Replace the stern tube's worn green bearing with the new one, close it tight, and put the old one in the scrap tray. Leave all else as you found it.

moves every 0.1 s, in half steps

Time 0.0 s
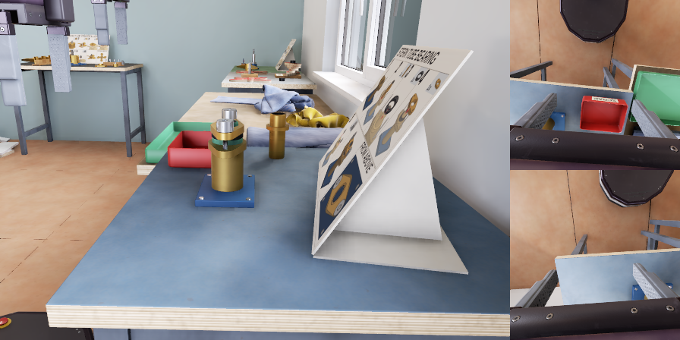C518 R435521374500600500498500600110e376428335 L428507466500600500498500600110e385396519

R497498503 L497498503
B503498500
B510492500
B521484500
B531476500
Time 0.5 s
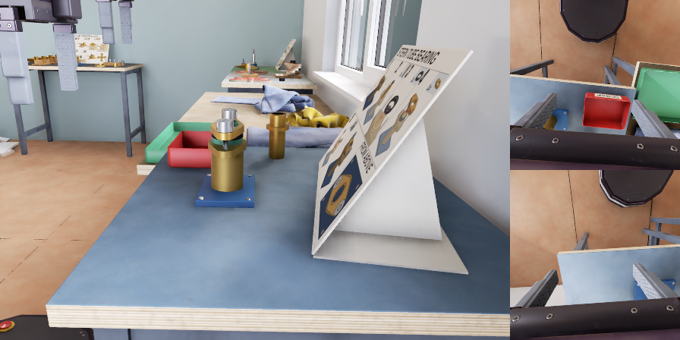C518 R441521370500600500498500600110e381428332 L433507462500600500498500600110e389396516

B538471500
B543467500
L499500498 B546464499
R494496502 B546464499
B543466500
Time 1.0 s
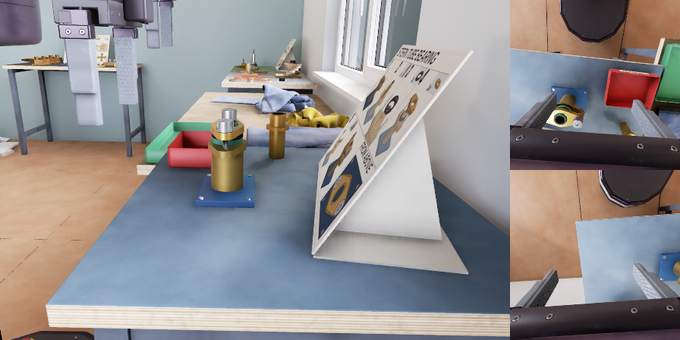C518 R467522350500600500498500600110e405428314 L459507442500600500498500600110e413396498

B539470500
B533475500
B524481500
B515489500
hold
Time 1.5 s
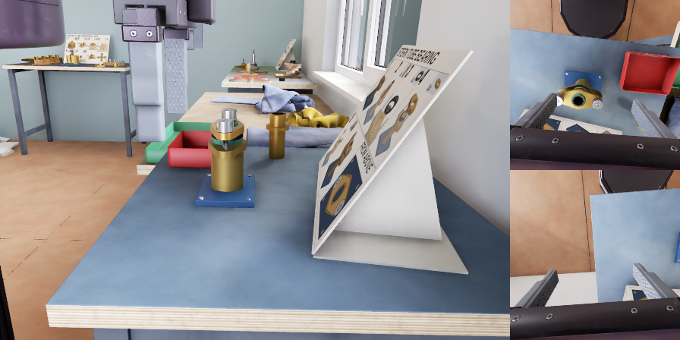C518 R481522340500600500498500600110e421428302 L474507432500600500498500600110e429396486

hold
hold
hold
hold
hold
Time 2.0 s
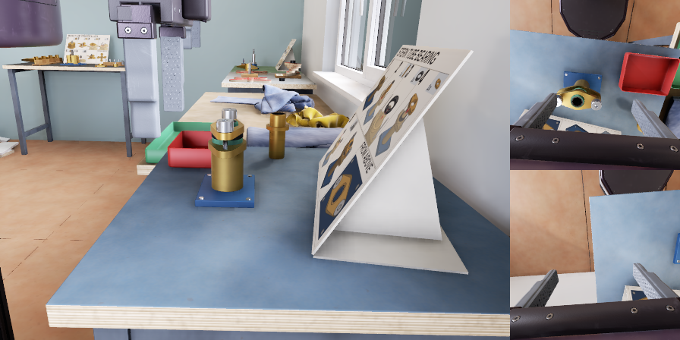C518 R480521341500600500498500600110e421428302 L472507433500600500498500600110e430396486

hold
hold
hold
hold
hold
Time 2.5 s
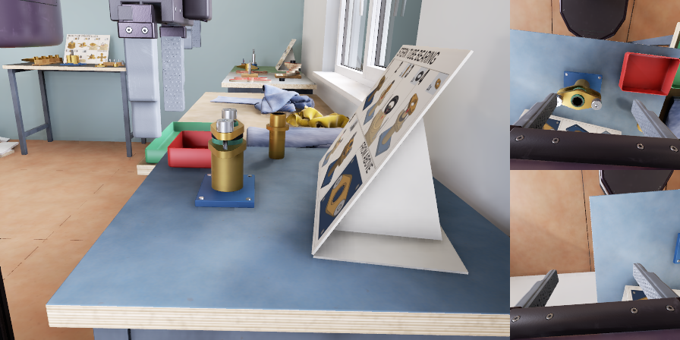C518 R480521341500600500498500600110e421428302 L473507433500600500498500600110e430396486

L503500500499496498500
L507502499496490498500e521514516
L514504501493482498500e538526536
L524506506490474498500e546538550
L528508515489464499500e551552562
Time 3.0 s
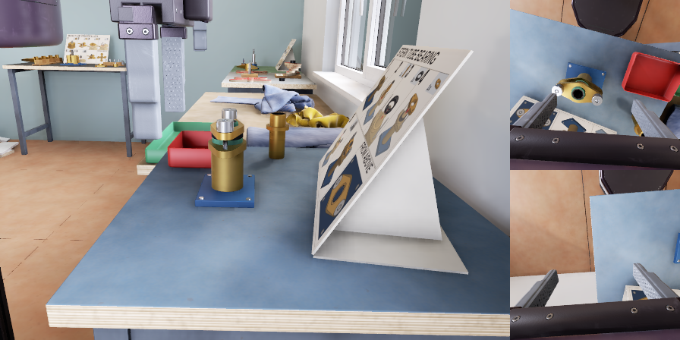C518 R480521340500600500498500600110e421428302 L476508432502600495485505599110e436401493

L534514529490456498500e553564570
L537518545493450498500e548576574
L534524563497446503500e540584576
L528530578501446504500e530588574
L520534590504448505500e518584566
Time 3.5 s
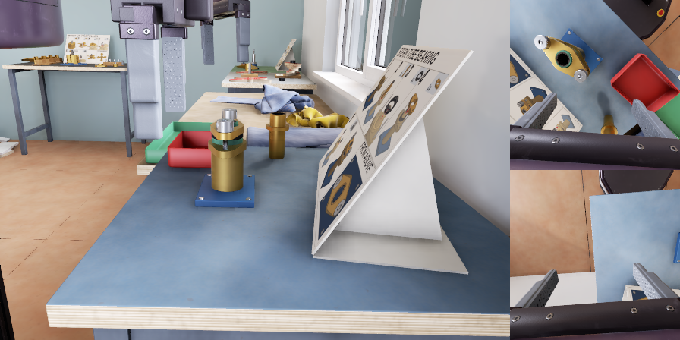C518 R480521340500600500498500600110e421428302 L487515449504600492437508577110e447422514

L508534592508452506500e507574559
L499530584511460507500e503562544
L495524566509472505500e500548531
L495516544505482503500e498530517
L497508521504492502500e501514507
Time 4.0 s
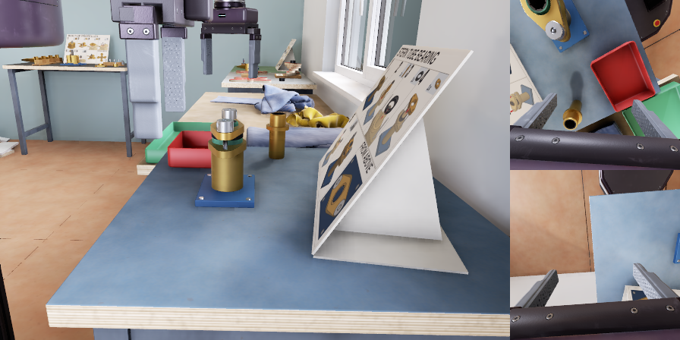C518 R480521341500600500498500600110e421428302 L487522467500600499417500556110e447437527

hold
L497498500
L497498500500500500500
hold
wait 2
L496498501
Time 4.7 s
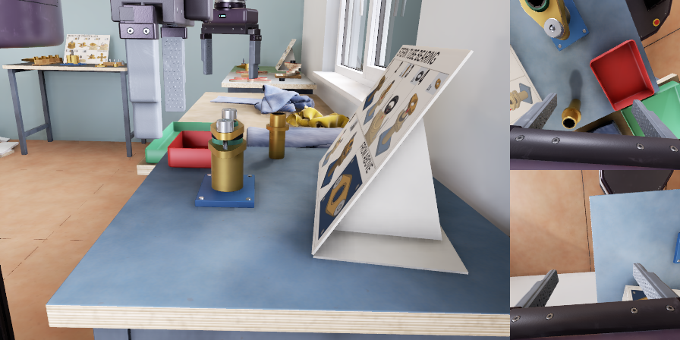C518 R480521341500600500498500600110e421428302 L487522467500600500417500556110e447438527

hold
hold
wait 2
R496498498
R496496495499502498500
R495494491500504497500
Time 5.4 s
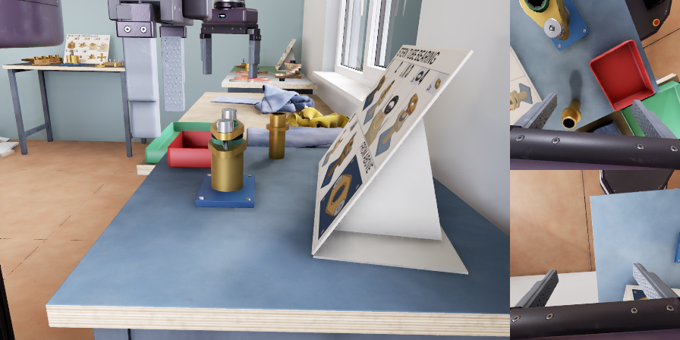C518 R480521340501600500499500600110e420428302 L487522467500600500417500556110e447438527

R495494488502506496500e487498497
R493494485502506496500e483494498
R492492484502506496500e481498495
R492492484502508496500e478504492
R490492482503508495500e475506492
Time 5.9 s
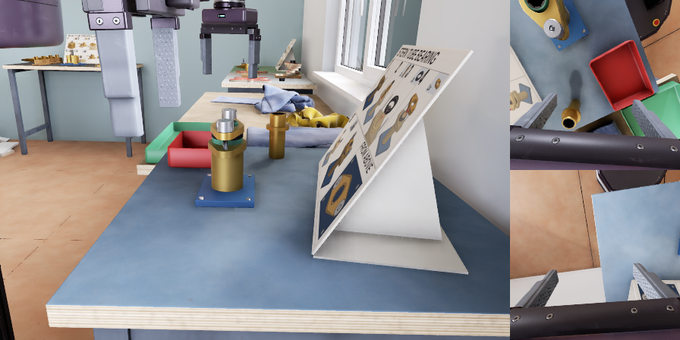C518 R479519335504600502506498600110e414429299 L487522467500600500417500556110e447438527

R489492483503510495500e473508489
R489494486505510493500e473514489
R488496489505508493500e470516489
R489498493506508492500e470518489
R489500499508508494500e473522489
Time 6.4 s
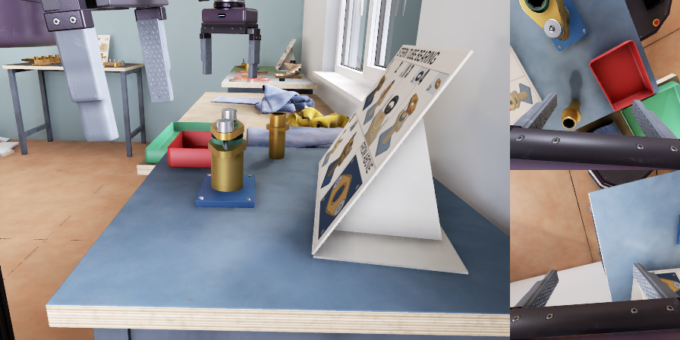C518 R477519332511599507514491599110e404434296 L487522467500600500417500556110e447438527

R489500506511506494500e474528488
R490502513511506494500e476532486
R493502519512504493500e480536488
R495504525512502493500e485540489
R497504531512498493500e491540489
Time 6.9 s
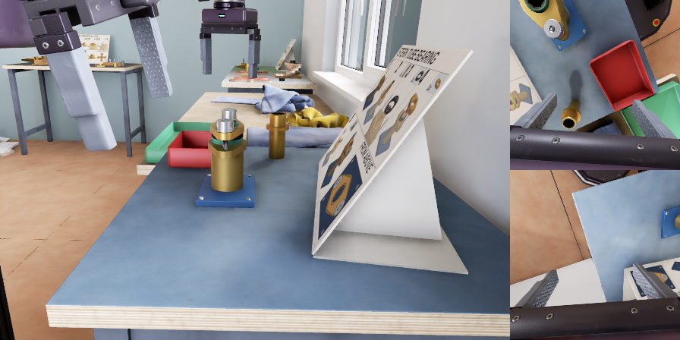C518 R475520337518597518516479596110e397443292 L487522467500600500417500556110e447438527

R498502538512496493500e497544490
R500500544511496494500e507548489
R500500547511494494500e511548491
R502498550509492492500e515546493
R502494553509490492500e519542495
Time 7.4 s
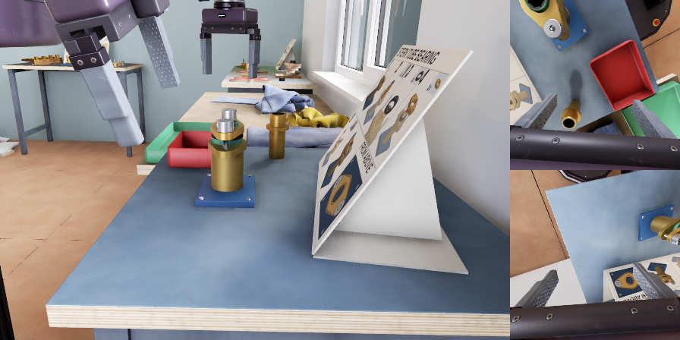C518 R476520349523593529509469595110e397454290 L487522467500600500417500556110e447438527

R502494553509488492500e522534498 L497500503
R502492553506488492500e526530497
R501492551505488493500
R500492547505488493500
R500490544502488493500
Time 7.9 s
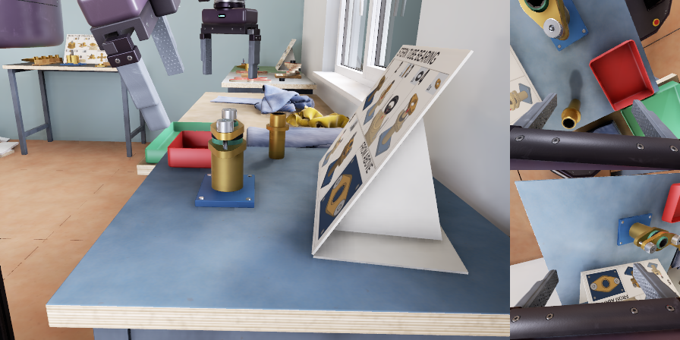C518 R477518363525590537496463593110e403461290 L487522467500600500417500556110e447438527

R498490541501488494500
R497490537501488494500e528512503
R496492532501488494500e524500504 Le502496496
R496492529499490496500e523500502
R498490525498490494500e524502504
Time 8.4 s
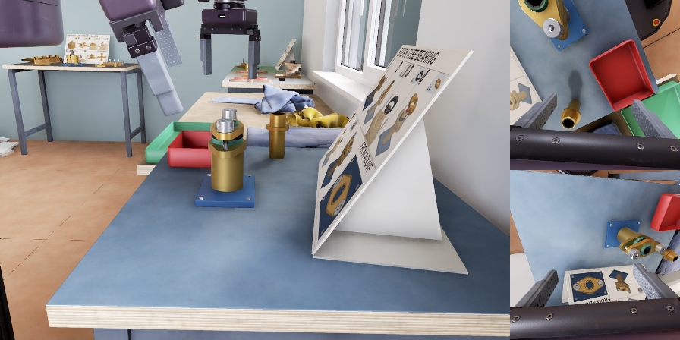C518 R477516372526588539484464592110e409463290 L487522467500600500417500556110e447437527

R497492521499492496500e520500502
R494496515497494497500e515500503
R496496511e513496503
R496496508499498498500
hold
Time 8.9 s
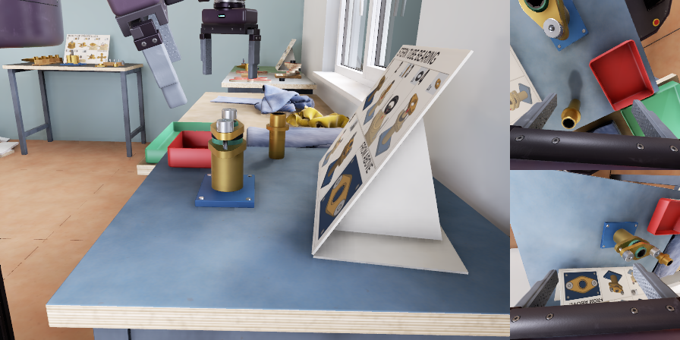C518 R477515375526588539479466592110e413462291 L487522467500600500417500556110e447437527

R497498503500498500500
R498498501
hold
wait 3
R496498501
hold
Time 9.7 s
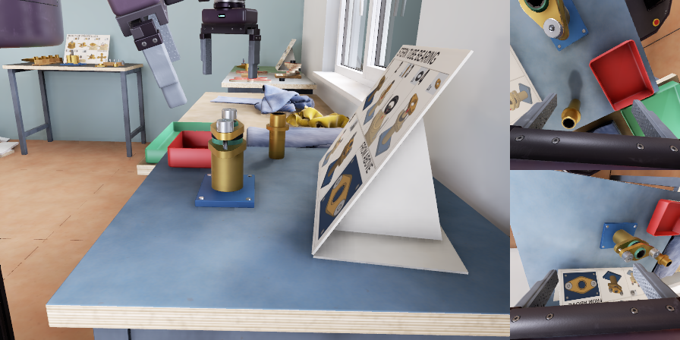C518 R476515375526588539479466592110e413462291 L487522467500600500417500556110e447437527

hold
hold
R498498504
R499498508
R500498516503498503500
R503498526504494505500
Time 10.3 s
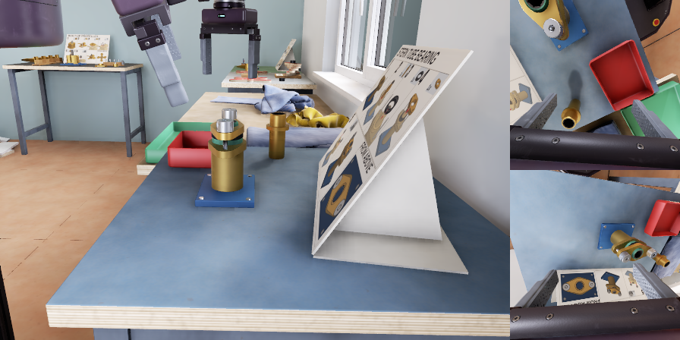C518 R477515377524588540478464591110e415462291 L487522467500600500417500556110e447437527

R505500537504490505500
R507500546504490507500e555494519
R505500553503488510500e565488522
R504502559500486510500e573482528
R504504561499486511500e577482537
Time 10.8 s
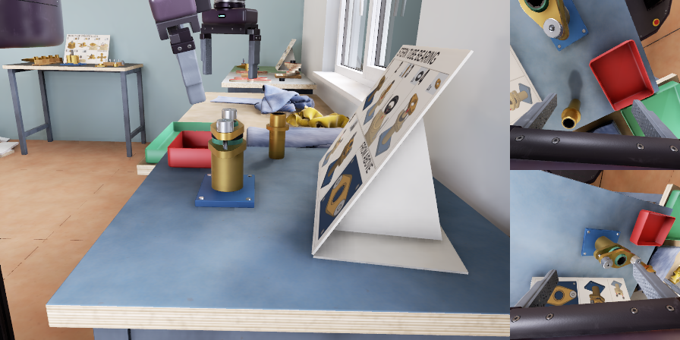C518 R479516389513589544472461587110e430460297 L487522467500600500417500556110e447437527

R504504561496486511500e579474549
R502508558492484509500e576464554
R502512553488486510500e574460561
R503514547484488508500e569456568
R505514540481488505500e560448572
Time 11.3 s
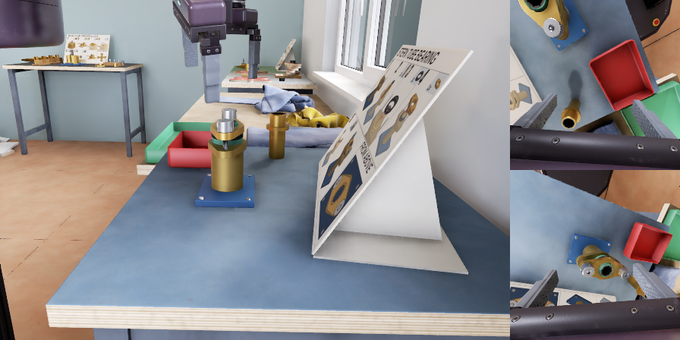C518 R481519406497594534463467587110e450451312 L487522467500600500417500556110e447437527

R508514532480490504500e551446577
R514514523477492501500e541446578
R517512514476496499500e533448577
R518510506477498498500e523450575
R520508502478498495500e515454568
